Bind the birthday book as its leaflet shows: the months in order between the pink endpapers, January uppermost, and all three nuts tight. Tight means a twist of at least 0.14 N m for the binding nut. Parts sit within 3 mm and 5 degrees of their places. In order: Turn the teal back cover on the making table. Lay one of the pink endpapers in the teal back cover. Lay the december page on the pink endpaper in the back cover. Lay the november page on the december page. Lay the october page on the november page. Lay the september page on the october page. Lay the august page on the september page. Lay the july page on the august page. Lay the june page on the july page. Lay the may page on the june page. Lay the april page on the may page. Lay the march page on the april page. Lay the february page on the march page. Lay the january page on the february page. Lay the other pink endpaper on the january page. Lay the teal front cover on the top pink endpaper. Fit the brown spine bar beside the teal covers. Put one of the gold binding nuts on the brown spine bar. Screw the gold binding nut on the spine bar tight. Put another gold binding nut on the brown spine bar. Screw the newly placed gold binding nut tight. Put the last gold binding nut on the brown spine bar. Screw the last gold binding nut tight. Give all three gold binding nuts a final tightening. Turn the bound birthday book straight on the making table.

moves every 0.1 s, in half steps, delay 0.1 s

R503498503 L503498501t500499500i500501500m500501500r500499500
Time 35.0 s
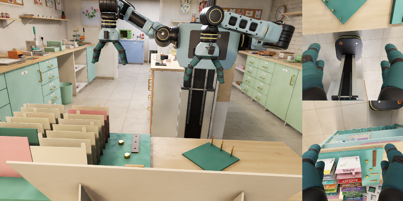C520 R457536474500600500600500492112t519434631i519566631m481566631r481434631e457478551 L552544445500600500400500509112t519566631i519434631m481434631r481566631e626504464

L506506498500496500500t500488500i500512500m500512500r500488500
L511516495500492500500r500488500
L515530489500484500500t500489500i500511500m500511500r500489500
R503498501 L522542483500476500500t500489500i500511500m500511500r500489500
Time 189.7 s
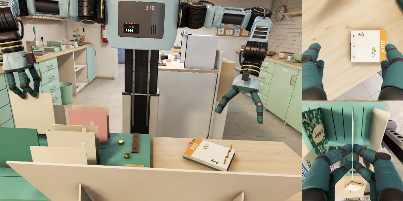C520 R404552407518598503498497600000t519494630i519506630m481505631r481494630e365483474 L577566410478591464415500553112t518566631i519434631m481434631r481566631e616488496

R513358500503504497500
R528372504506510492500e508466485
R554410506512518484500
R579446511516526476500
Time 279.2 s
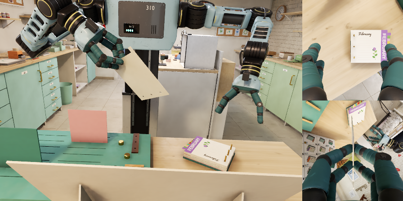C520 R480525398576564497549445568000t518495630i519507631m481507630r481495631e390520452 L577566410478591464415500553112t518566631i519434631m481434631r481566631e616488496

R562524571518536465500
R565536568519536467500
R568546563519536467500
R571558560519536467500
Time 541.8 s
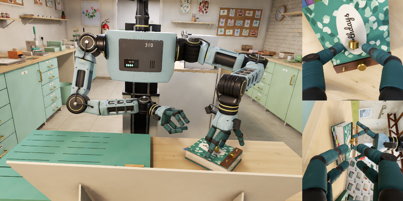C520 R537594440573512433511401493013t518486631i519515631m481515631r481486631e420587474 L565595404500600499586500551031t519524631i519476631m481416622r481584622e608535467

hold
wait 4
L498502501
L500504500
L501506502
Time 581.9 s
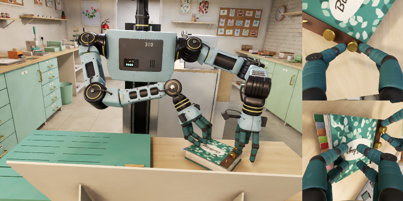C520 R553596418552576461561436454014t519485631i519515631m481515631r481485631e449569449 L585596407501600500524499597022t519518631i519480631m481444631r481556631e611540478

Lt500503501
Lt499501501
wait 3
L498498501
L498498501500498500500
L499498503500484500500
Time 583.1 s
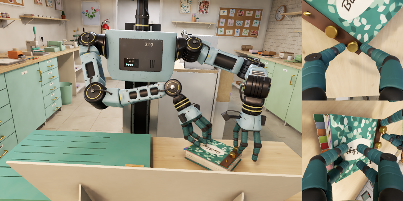C520 R553596418552576461561436454014t519485631i519515631m481515631r481485631e449569449 L585596408501600501503499600026t518521631i519479631m481444631r481556631e611540479

L493498519500386500500
Rr500482504 L491498518500376500500
L486498517500370500500
L484498515500368500500
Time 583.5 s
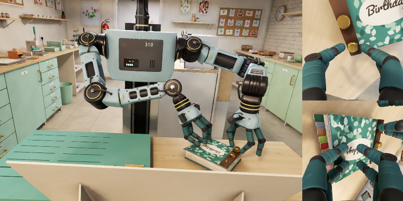C520 R553596418552576461561436454014t519485631i519515631m481515631r481485631e449569449 L584596410500600501442499581026t518521631i519479631m481444631r481556631e612539481

L481500514500368500500
L480500510500370500500
L478500505500370500500
Rt500484503 L477500501500370500500
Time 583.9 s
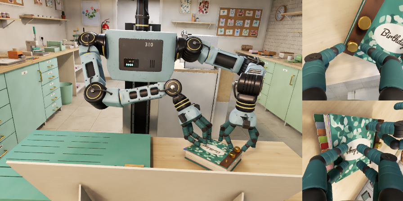C520 R553596418551576461561436454014t519485631i519515631m481515631r481485631e449569449 L582595412500600501404500529026t518521631i519479631m481444631r481556631e613539482

L476500497500368500500
L479500492500368500500
L482500489500368500500
L485500486500368500500
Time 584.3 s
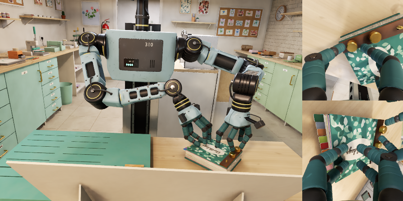C520 R553596418551576461561436454014t519485631i519515631m481515631r481485631e449569449 L578595412499600500410500455026t518521631i519479631m481444631r481556631e612541480

L487500485500370500500
L490500482500370500500
L492500482500370500500
L496500480500368500500
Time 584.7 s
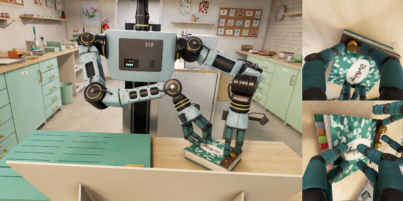C520 R553596418551576461561436454014t519485631i519515631m481515631r481485631e449569449 L576596408499600500474500403026t518521631i519479631m481444631r481556631e610545478

L500498479500368500500
L504498480500368500500e483526486
L509500481500370500500
L512502484500370500500
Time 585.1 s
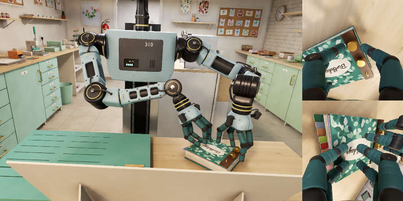C520 R553596418551576461561436454014t519485631i519515631m481515631r481485631e449569449 L576595405499600499547500412026t518521631i519479631m481444631r481556631e607548475

L517500486500370500500
L518500492500368500500
L522500495500368500500
L520500498500370500500
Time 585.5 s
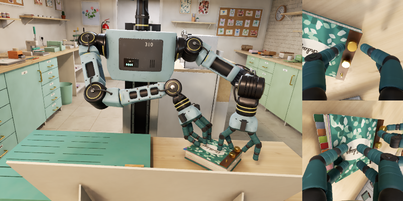C520 R553596418551576461561436454014t519485631i519515631m481515631r481485631e449569449 L579596403500600499595500468026t518521631i519479631m481444631r481556631e605551474

L521500500499372498500
L518500505502382499500
L517500507500396500500
L513500507500416500500e496514508
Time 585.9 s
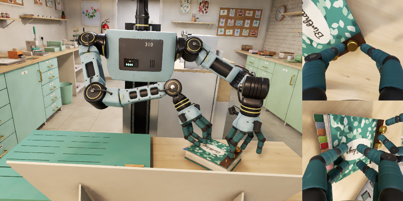C520 R553596418551576461561436454014t519485631i519515631m481515631r481485631e449569449 L583596403500600499592500538026t518521631i519479631m481444631r481556631e605553475

L508502506500434500500
L503500503500458500500
L501500502
hold
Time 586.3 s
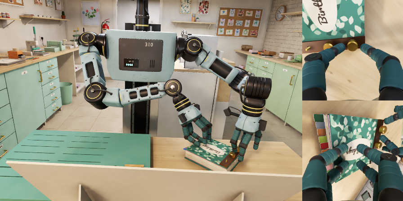C520 R553596418551576461561436454014t519485631i519515631m481515631r481485631e449569449 L584596404500600499574500567026t518521631i519479631m481444631r481556631e604555476

hold
Rt500485503
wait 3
L500500500
hold
Rr500483503
hold
hold
L496500501
hold
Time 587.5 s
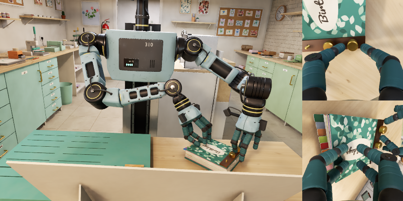C520 R553596418552577461561436454014t519485631i519515631m481515631r481485631e449569449 L584596404500600499572500569026t518521631i519479631m481444631r481556631e604555476

L497500503
Rt500485504
hold
L498500501
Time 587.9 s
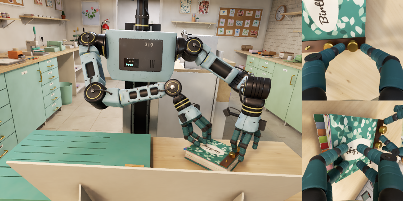C520 R553596418552577462561436454014t519485631i519515631m481515631r481485631e449569449 L584596404500600499572500569026t518521631i519479631m481444631r481556631e604555476

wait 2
Lt500494500i500504500
Rr500483504
Li500504500
Lt500497500i500503500
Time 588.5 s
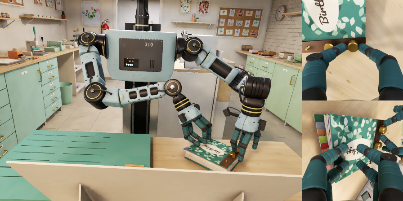C520 R553596418552577462561436454014t518485631i519515631m481515631r481485631e449569449 L584596404500600499572500569018t518517631i519483631m481444631r481556631e604555476

Rt501485503 Lt500496499
Lt501495499i500503499
Lt501495498i500504499
Lt501494498i500505498
Li500506498
Lt499494498
Li500506498
Rt500485502r500483503
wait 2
L497498499500514500500
L495498497500530500500
L492500494500548500500
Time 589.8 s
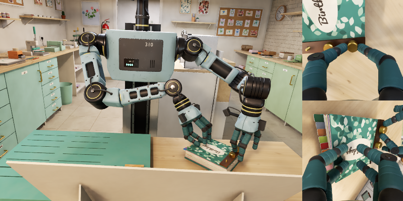C520 R553596418551577461561436454014t519485631i519515631m481515631r481485631e449569449 L584596404500600499575500567015t518515631i519484631m481444631r481556631e604555476

L491500492500564500500
Rt500486503 L487498493500582500500
L486498496500596500500
Rt500486504r500483504 L482498497500604500500
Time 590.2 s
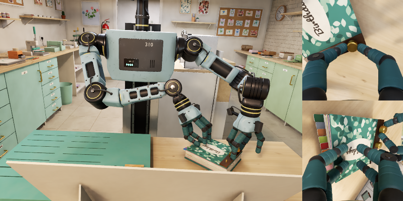C520 R553596418551577461561436454014t519485631i519515631m481515631r481485631e449569449 L583596403500600499592500540015t518515631i519484631m481444631r481556631e605554475

L483500499500608500500
L482500502500608500500
L481500506500610500500
L484498509500610500500
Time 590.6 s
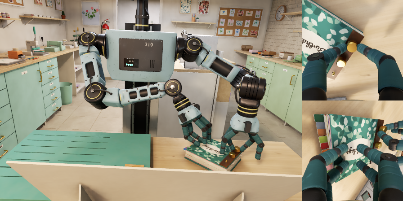C520 R553596418551577461561436454014t519485631i519515631m481515631r481485631e449569449 L580596403500600499598500481015t518514631i519483631m481444631r481556631e605552474

L485498511500610500500
L487498512500608500500
L488498514500608500500
L490498516500608500500
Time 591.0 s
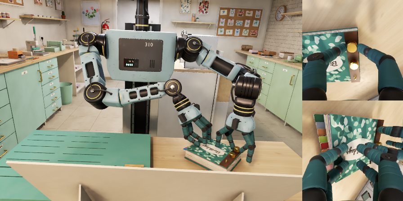C520 R553596418552577462561436454014t519485631i519515631m481515631r481485631e449569449 L577596404499600499568500427015t518514631i519483631m481444631r481556631e606550475

L493500517500610500500
L495500518500610500500
L498500520500610500500
L502500518500610500500
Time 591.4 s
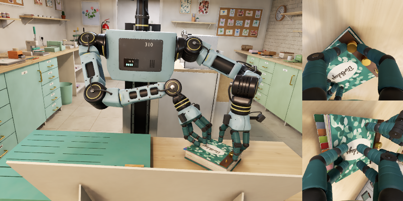C520 R553596418552577462561436454014t519485631i519515631m481515631r481485631e449569449 L576596407499600500504500400015t518514631i519483631m481444631r481556631e608547476

Rr500484504 L504500520500608500500
L507500517500608500500
L509500516500608500500
L512498513500610500500
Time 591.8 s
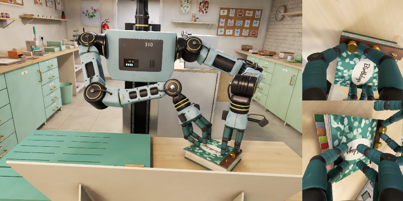C520 R552596418552577461561436454014t519485631i519515631m481515631r481485631e449569449 L576596410499600500445499417015t518514631i519483631m481444631r481556631e610544478

L514498512500610500500
L516498510500610500500
L517500507500608500500
L518500503500608500500
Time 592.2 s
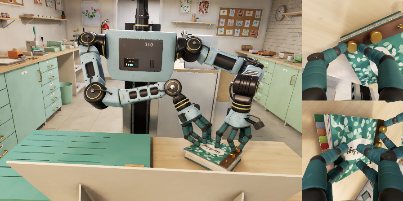C520 R552596418551577461561436454014t519485631i519515631m481515631r481485631e449569449 L578596412499600501406499466015t518515631i519483631m481444631r481556631e612541481

L517498501500608500500
L518498497500610500500
L517498495500610500500
Rr500483503 L516498491500610500500
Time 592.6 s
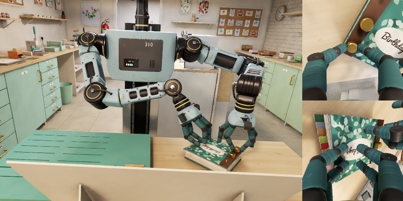C520 R552596418551577461561436454014t519485631i519515631m481515631r481485631e449569449 L581596412500600501404499527015t518515631i519483631m481444631r481556631e612539482

L513498490500608500500
L513498488500608500500
Rt501486503 L510498484500610500500
L507498483498610501500
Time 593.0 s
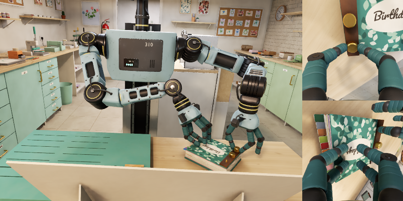C520 R553596418551577461561436454014t519485631i519515631m481515631r481485631e449569449 L584596411500600501438499578015t518515631i519484631m481444631r481556631e612539481

L505498484498608501500
L503498484498598501500
L502498487500586500500
L500498487500570500500
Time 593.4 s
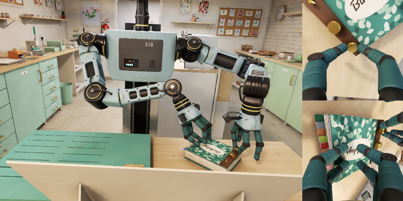C520 R553596418552577461561436454014t519485631i519515631m481515631r481485631e449569449 L585596408500600501493499600015t518515631i519484631m481444631r481556631e612540479

L499500490500554500500
L498500494500534500500
Rt500486503
hold
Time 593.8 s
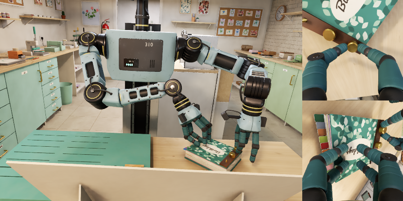C520 R553596418552577461561436454014t519485631i519515631m481515631r481485631e449569449 L585596407501600501523499597015t518515631i519484631m481444631r481556631e611540478

hold
L500498500
hold
Lt500505499i500497499
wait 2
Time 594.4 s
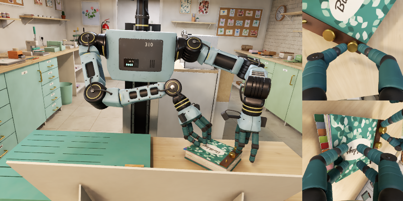C520 R553596418552577462561436454014t519485631i519515631m481515631r481485631e449569449 L585596407501600501524499597019t518517631i519483631m481444631r481556631e611540478

Lt500505500i500496500
Lt500502501i500497501
Li500498501
Rt500486502
hold
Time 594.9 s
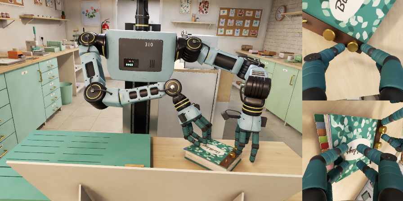C520 R553596418551577461561436454014t519485631i519515631m481515631r481485631e449569449 L585596407501600501524499597027t518522631i519479631m481444631r481556631e611540478

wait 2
L499500503500484500500
Rt500497501i500496499m500496499r500498501 L500500506500466500500
Rt500503499i500491497m500491497r500507498 L499498511500442500500
Rt500505498i500489495m500488495r500510496 L498498513499422498500
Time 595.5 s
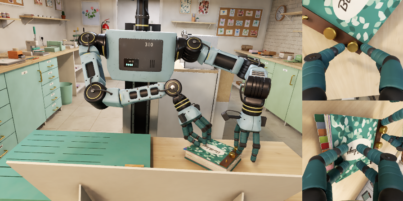C520 R552596418551577461561436454013t519485630i519515631m481515631r481486630e449569449 L585596407501600501517499599027t518522631i519479631m481444631r481556631e611540478

Ri500492497m500492497 L497498516499402498500
Rt500499502i500499500m500499500r500501500 L493498519500386500500
Rt500496502i500503501m500503501r500498501 L488496521500376500500
Rt500496503i500504502m500504501r500496502 L485496519500370500500
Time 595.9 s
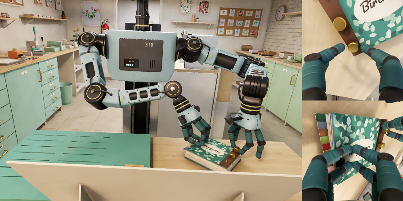C520 R552598418551577462562436454000t519492628i519507628m481507629r481493628e449569449 L585596410501600501458499591027t518522631i519479631m481444631r481556631e612539480

Rt500495502i500504501m500504501r500496502 L482498516500368500500
Ri500504501m500503501r500495502 L481498512500368500500
Rt500494502i500503501m500503501r500495502 L480498508500368500500
Rr500494502 L479498507500370500500
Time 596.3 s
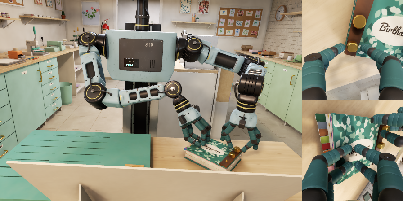C520 R552598418551577462562436454003t519492628i519511630m481511630r481492628e449569449 L582596412500600501407500537027t518522631i519479631m481444631r481556631e612539482

Ri500502501 L478498503500370500500
L479500498500370500500
Rm500501501 L479500494500368500500
L481502491500368500500
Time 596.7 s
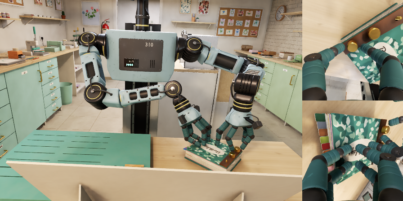C520 R552598418551577462562436454005t519491628i519513630m481513630r481492629e449569449 L579595412499600501407499464027t518522631i519479631m481444631r481556631e612540481

L484500488500368500500
Rm500501500r500494502 L487500485500368500500
Rt500494503 L490500482500370500500
L492500482499370498500
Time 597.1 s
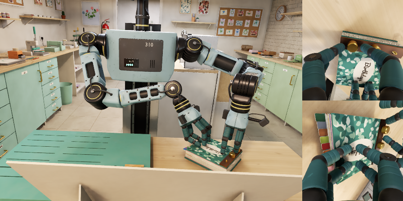C520 R552598418551577462562436454006t519491628i519513631m481514631r481492629e449569449 L576596410499600500448499414027t518522631i519479631m481444631r481556631e610543479

Ri500501500 L496500480499370498500
L500500481500368500500e483528484
L505500482500368500500
L507500483500368500500
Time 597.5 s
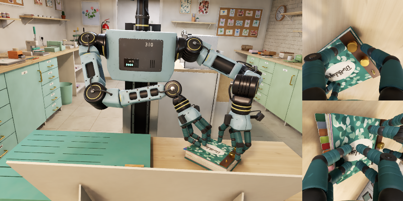C520 R552598418551577462562436454006t519491629i519514631m481514631r481491629e449569449 L576596406499600499530500405027t518522631i519479631m481444631r481556631e608547476

L510498486500370500500
L513500488500370500500
L516500491500370500500
L519502494499368498500
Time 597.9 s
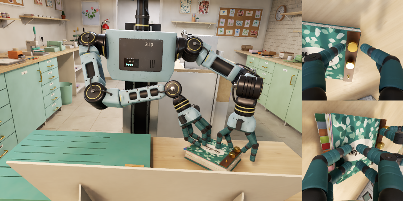C520 R552598418551577462562436454006t519491629i519514631m481514631r481491629e449569449 L578596403499600499587500451027t518522631i519479631m481444631r481556631e606550475

L520500498499368498500
L520500502500370500500
L517500507500382500500
L515498508500396500500
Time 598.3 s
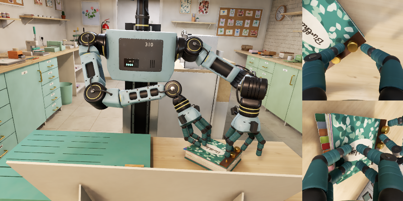C520 R552598418551577462562436454006t519491629i519514631m481514631r481491629e449569449 L582596403500600499597500523027t518522631i519479631m481444631r481556631e605552475

L511498507500416500500
L508498506500434500500e495512504
L504500505500460500500
L501500504
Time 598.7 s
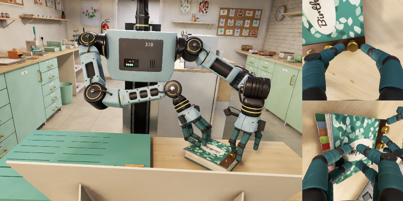C520 R552598418551577462562436454007t519491629i519514631m481514631r481491629e449569449 L584596404500600499576500565027t518522631i519479631m481444631r481556631e605554476

hold
L498498501500498500500
hold
hold
L499500503
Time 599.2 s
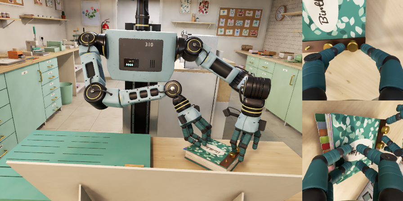C520 R552598418551577462562436454006t519491629i519514631m481514631r481491629e449569449 L584596404500600500572500570027t518522631i519479631m481444631r481556631e605554477

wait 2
Lt500494500i500504500
hold
Li500504500
Li500504500
Lt500498500
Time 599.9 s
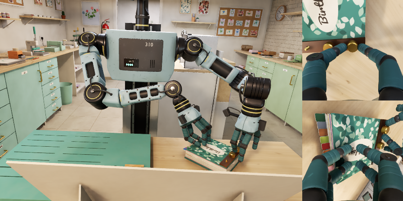C520 R552598418551577462562436454006t519491629i519514631m481514631r481491629e449569449 L584596405500600500572500569018t518516631i519483631m481444631r481556631e605554477

Lt501497499
Lt501496499i500505499
Lt501495498i500506498
Li500506498
L498498501t499495498i500506498
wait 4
L498496501
hold
hold
L496498499500514500500
L493498498500530500500
L491498497500550500500
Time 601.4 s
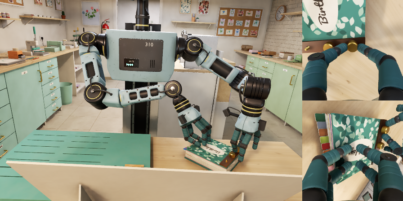C520 R552598418551577462562436454006t519491629i519514631m481514631r481491629e449569449 L584596404500600500573500568016t518515631i519484632m481444631r481556631e605554477

L488498495500564500500
L486498496500582500500
L482496497500596500500
L480496498500604500500
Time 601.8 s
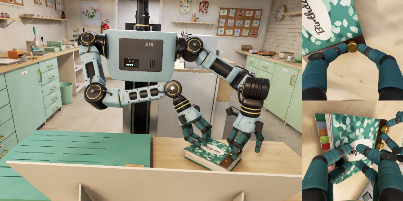C520 R552598418551577462562436454006t519491629i519514631m481514631r481491629e449569449 L583596404500600500592500540015t518516631i519484631m481444631r481556631e605553475

L481496500500608500500
L480496504500608500500
L482496508500608500500
L482496510500608500500
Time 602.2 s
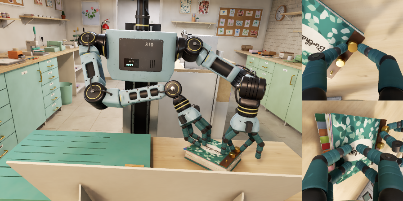C520 R552598418551577462562436454006t519491629i519514631m481514631r481491629e449569449 L580596403500600499598500481016t518516631i519484631m481444631r481556631e605551474

L485498511500610500500
L485498513500610500500
L488496514500610500500
L490496516500608500500
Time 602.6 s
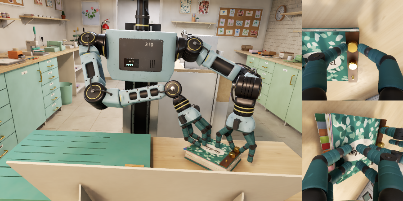C520 R552598418551577462562436454006t519491629i519514631m481514631r481491629e449569449 L577596404500600499568500427016t518516631i519484632m481444631r481556631e606549475

L495498516500608500500
L497498518500608500500
L500498519500610500500
L500498519500610500500
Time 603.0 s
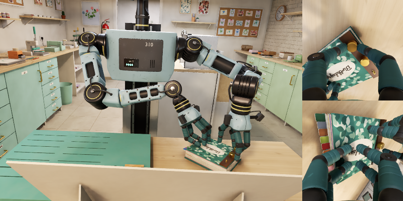C520 R552598418551577462562436454006t519491629i519514631m481514631r481491629e449569449 L576596406499600500520500402016t518515631i519483632m481444631r481556631e608547476

L502498518500610500500
L505498517500608500500
L509498516500608500500
L510498513500610500500
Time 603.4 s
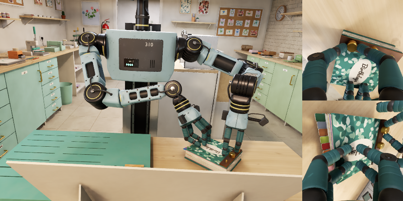C520 R552598418551577462562436454006t519491629i519514631m481514631r481491629e449569449 L576596409499600500451500413016t518515631i519483632m481444631r481556631e610544478

L512498513500610500500
L514498510500610500500
L515498508500608500500
L516500505500608500500
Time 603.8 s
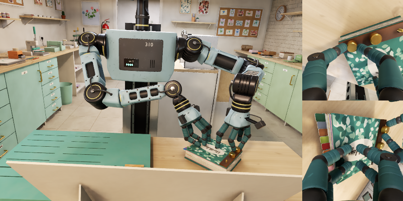C520 R552598418551577462562436454006t519491629i519514631m481514631r481491629e449569449 L578596412499600500409499458016t518515631i519483632m481444631r481556631e612541481

L517500501500610500500
L516498499500610500500
L516498497500610500500
L515500493500610500500
